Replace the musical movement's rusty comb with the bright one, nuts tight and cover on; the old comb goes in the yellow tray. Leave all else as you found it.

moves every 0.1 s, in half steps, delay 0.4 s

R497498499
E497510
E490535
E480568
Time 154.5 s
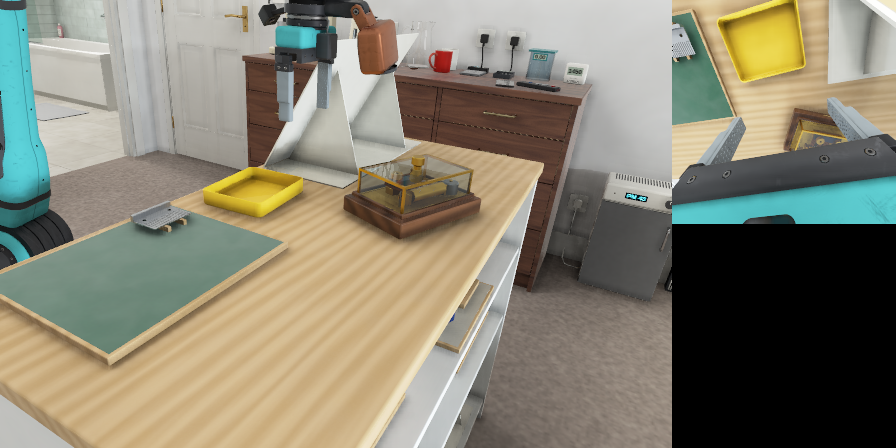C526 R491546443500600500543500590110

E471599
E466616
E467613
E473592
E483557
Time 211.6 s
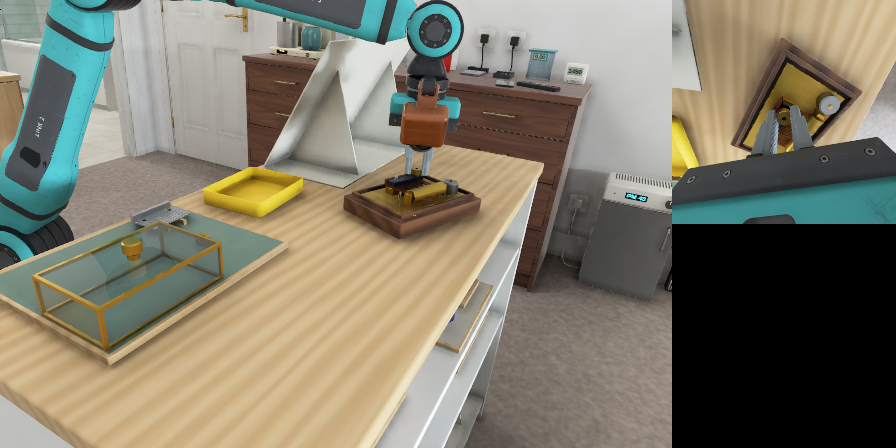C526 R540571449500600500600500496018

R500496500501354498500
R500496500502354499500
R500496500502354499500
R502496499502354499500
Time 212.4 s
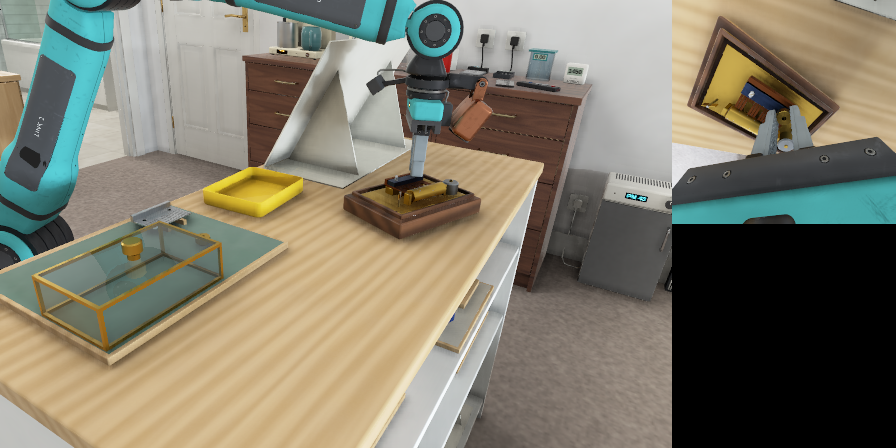C526 R539571449500600500494500600018

R499498501501352499500
R499498503502354499500
R499498503500354500500
R498498502500354500500
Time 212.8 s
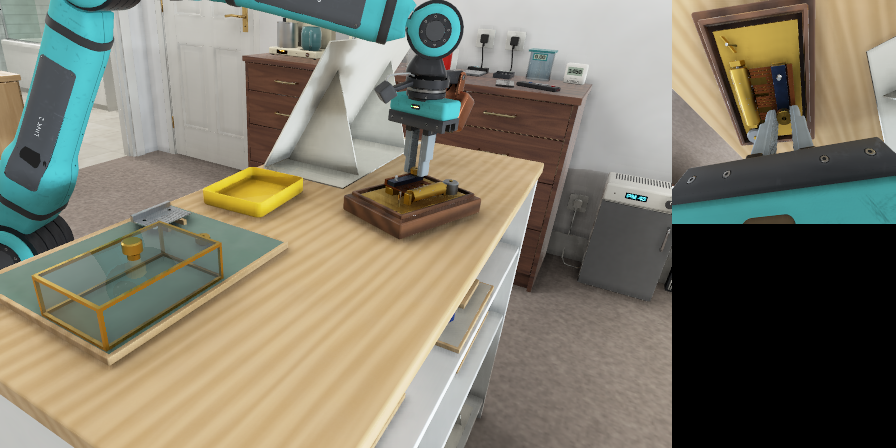C526 R539571449500600499422500563018

R500498502500354500500
R499498502499364502500
R499498502499384502500
R499498502500416500500
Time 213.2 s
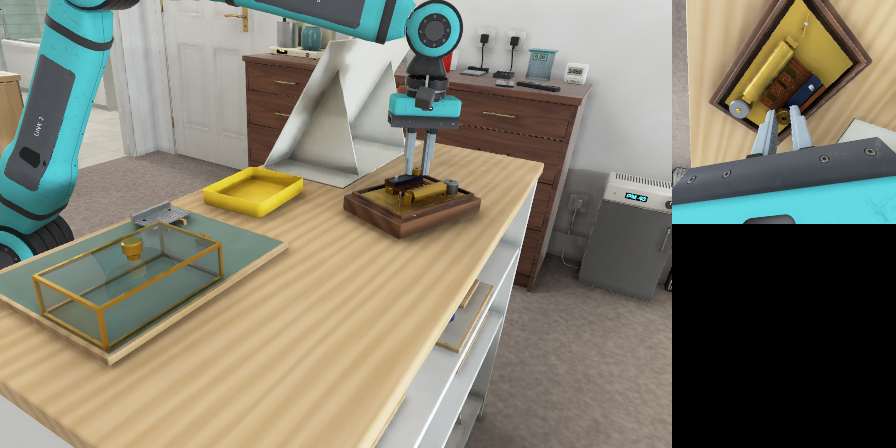C526 R540571449500600499401500484018

R499498501501452501500
hold
hold
hold
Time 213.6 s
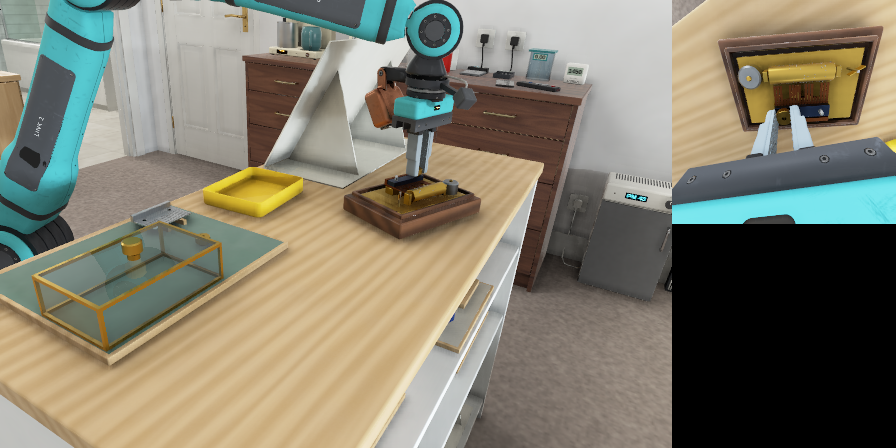C526 R540571449500600499438500422018

hold
R498498501500500500515
R498498501500500500509
hold
hold
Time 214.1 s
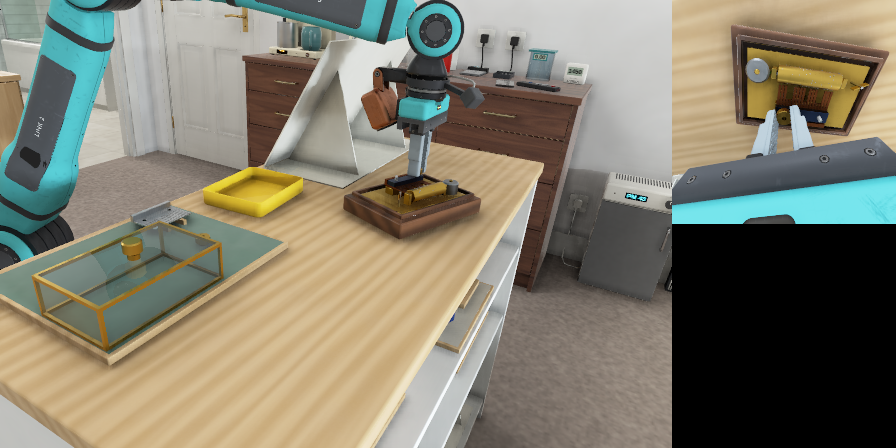C526 R540571449500600500450500413018

R497498499502506499500
R497496499502528499500
R497496499500558500500
R497496499500594500500
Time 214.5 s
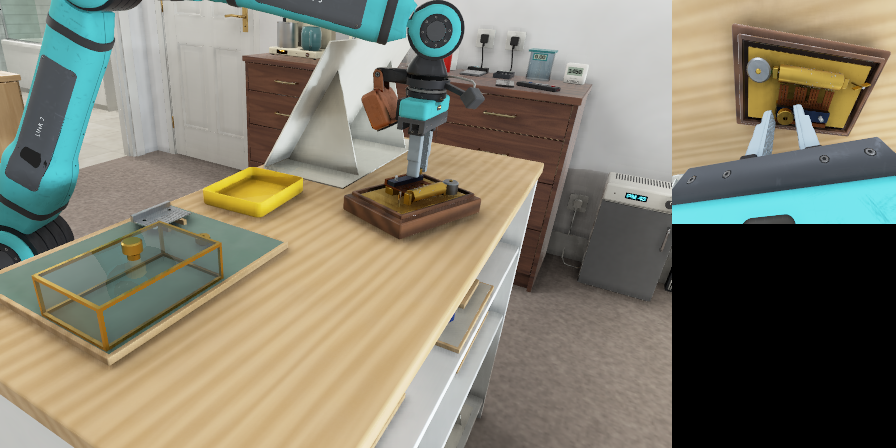C526 R540571449500600500450499413027

R497496500500620500500
R497496500500638500500
R497496501500644500500
R498496499501646498500
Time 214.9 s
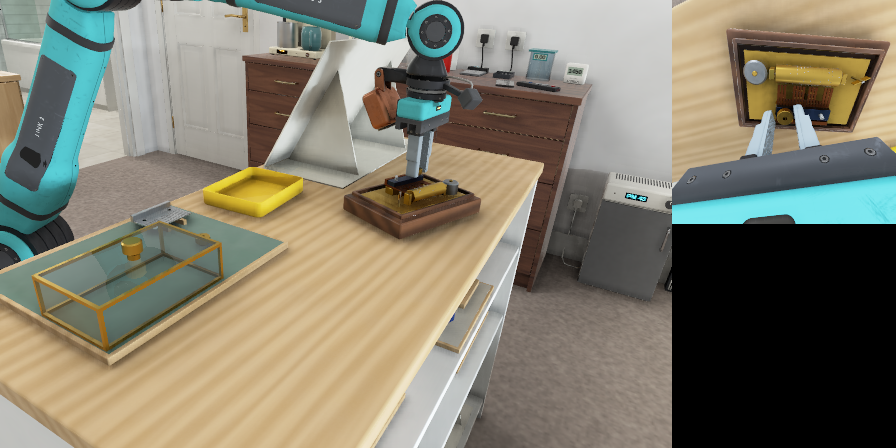C526 R540571449500600500440500420027

R496496499500646498500
R496496498500646498500
R496496499500646500500
R497498499500646500500
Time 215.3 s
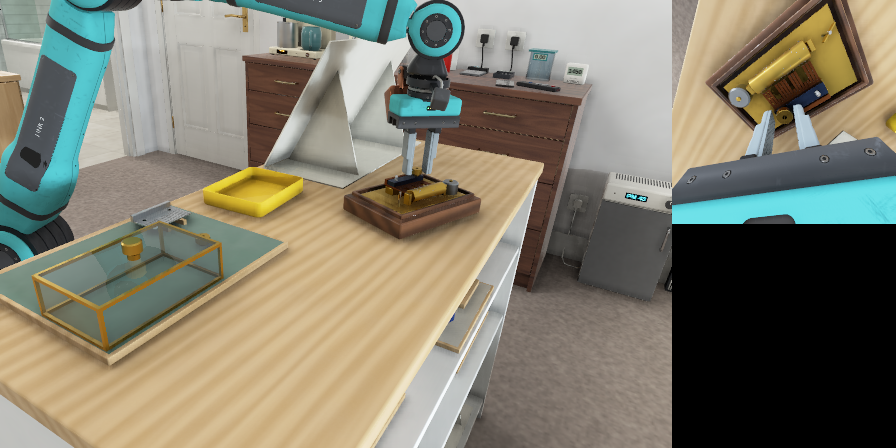C526 R540571449499600500402499480027

R497498500500646500500
R499498499499646499500
R498496499498646499500
R498496499500646500500
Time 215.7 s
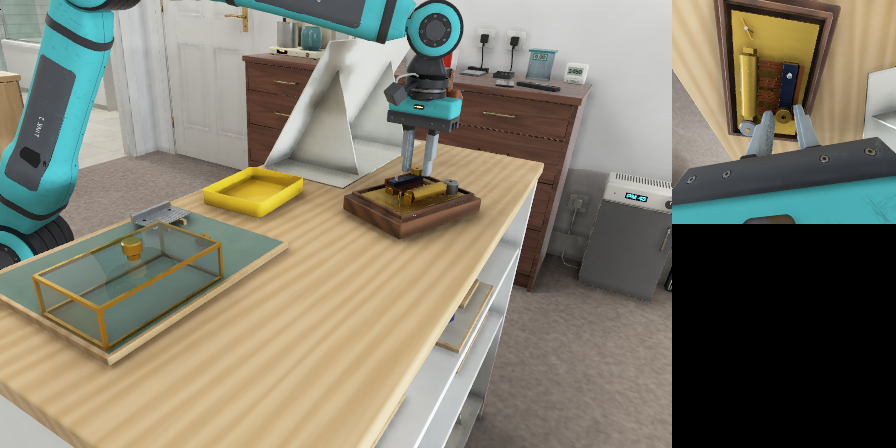C526 R540571449500600500419500559027

R496496500500646498500
R496498498500648498500
R497498499500648500500
R497498499500646500500
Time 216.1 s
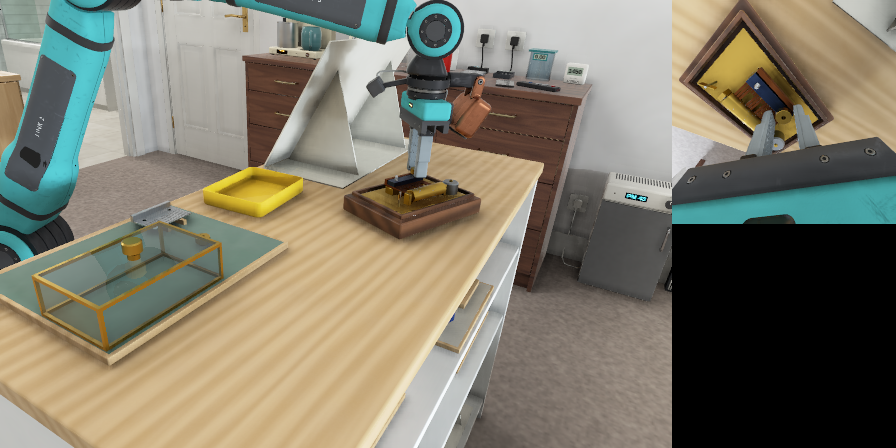C526 R540571449500600500490500599027

R500498500500646500500
R498496499500646500500
R498496499500646500500
R498496500500646500500
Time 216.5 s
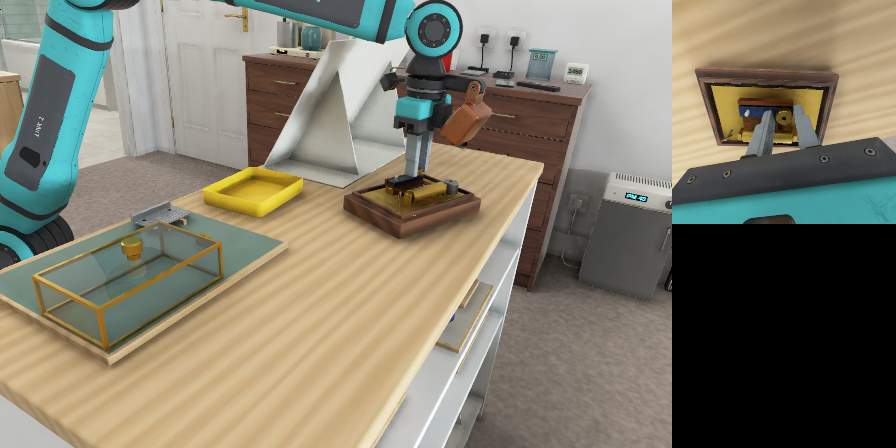C526 R539571449500600500567500574027

R498496500500646500500
R498496500500646500500
R497498499500644500500
R499498498500628500500
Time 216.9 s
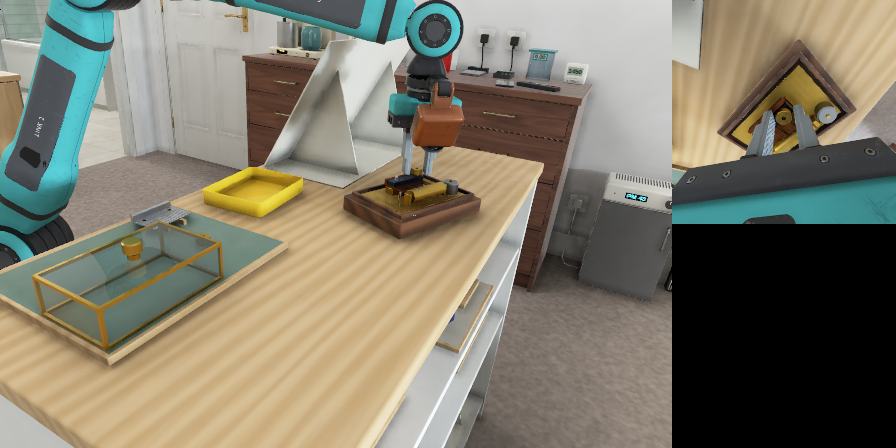C526 R540571449500600500600500500027

R499498499500604500500
R498496499500568500500
hold
hold
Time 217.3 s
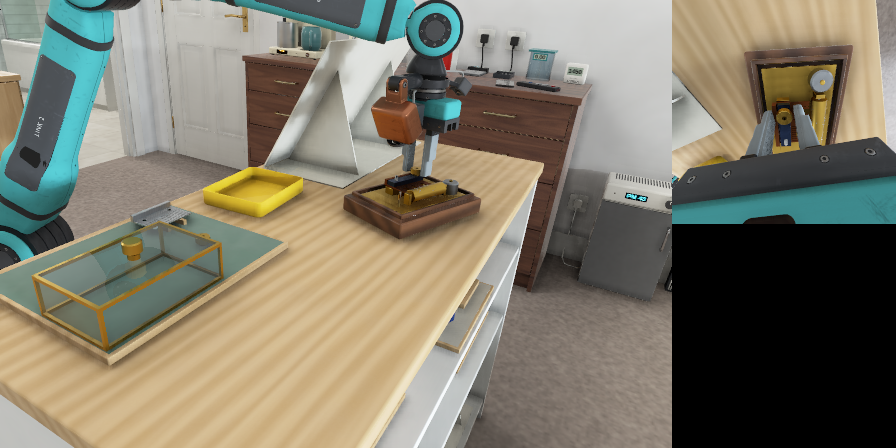C526 R540571449500600500568500426027

hold
hold
hold
R498498499500500500485
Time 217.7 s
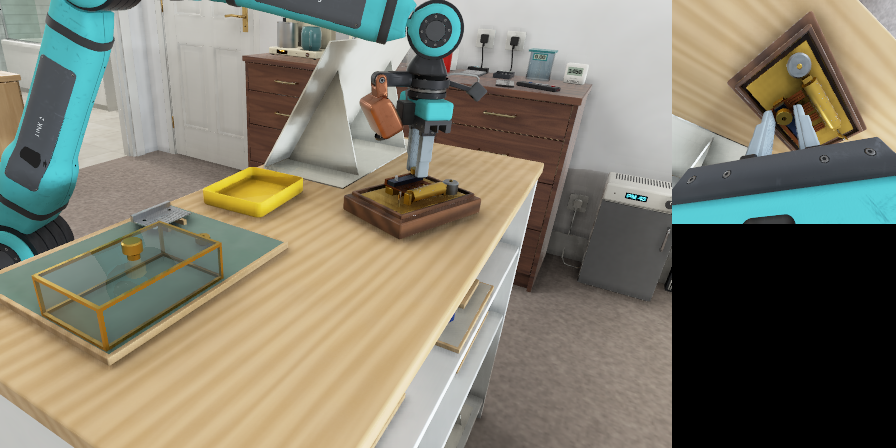C526 R540571449500600500526500404027

hold
hold
hold
R498498499500484500500
R498498499500458500500
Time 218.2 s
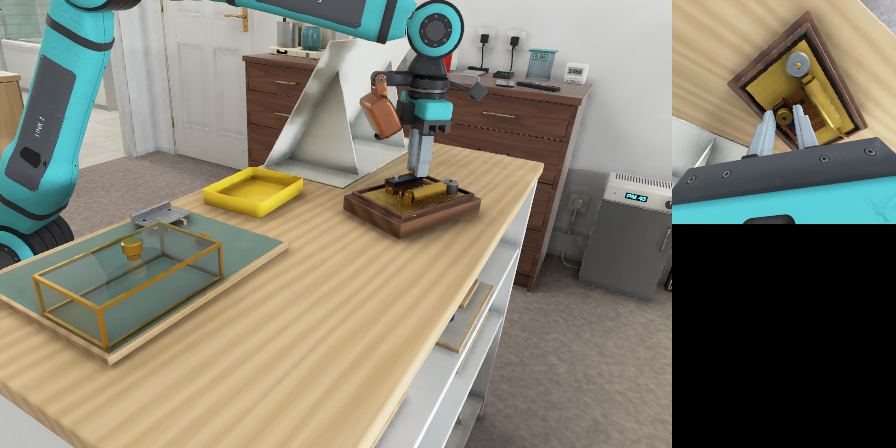C526 R540571449500600500526500403018

R498498499500424500500
R498500499500392500500
R498500499500370500500
R497498501500360500500
R499498499500356500500
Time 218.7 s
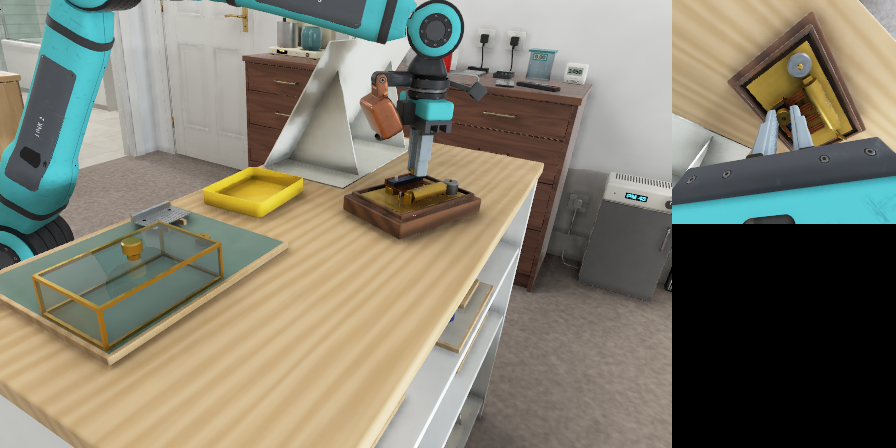C526 R540571449500600500533500406018

R499498498500354500500
R499498498500354500500
R500498498500354500500
R500498498500354500500
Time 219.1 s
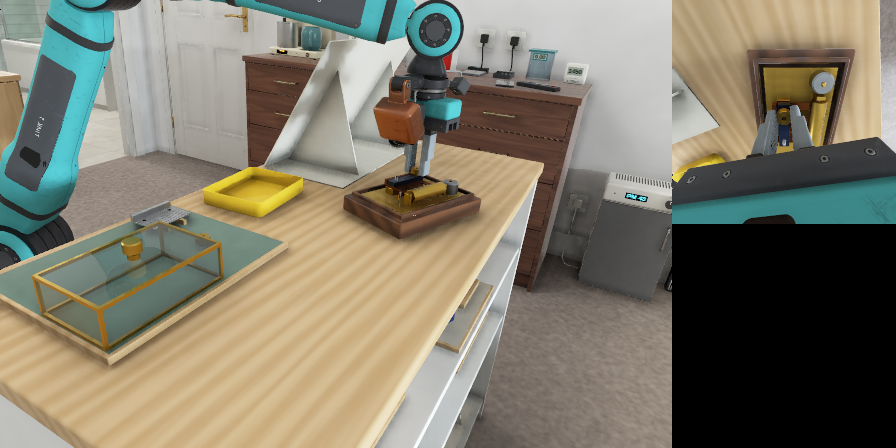C526 R540571449500600500584500446018

R501498498500352500500
R501498498501352498500
R501500498501352498500
R502500499502354499500
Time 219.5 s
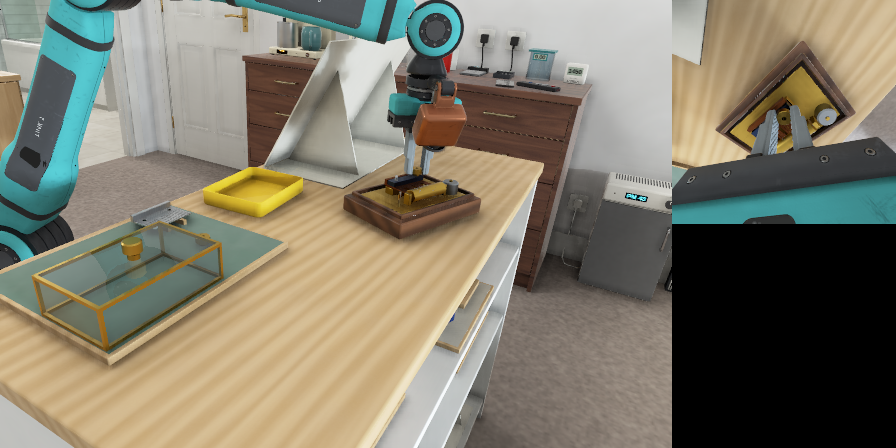C526 R540571449500600500597500526018

R502500499502354499500
R502500499501354498500
R502500500502354498500
R502500500502354498500
